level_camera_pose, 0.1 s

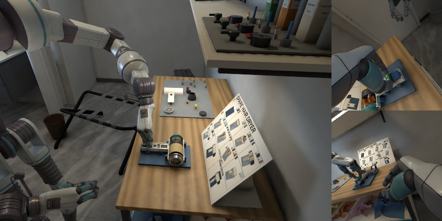R -272 662 481, 40 50 77, 92 -25 -32, 6, tips 22 45 153, 30 71 155, 6 71 154. L -64 647 715, 23 97 1, 2 -2 100, 11, tips 22 -36 154, 23 -80 155, 9 -55 83. Base. Camera 728, 1 56 83, 100 -2 0
R432665370540550577592475468006t500500500i500500500m500500500 L484662429523597501502498600011t500500500i500500500m500500500 B500500500

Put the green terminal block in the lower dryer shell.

Rt500501499 L484664429523597501502498600000t500494499i500505499m500501501
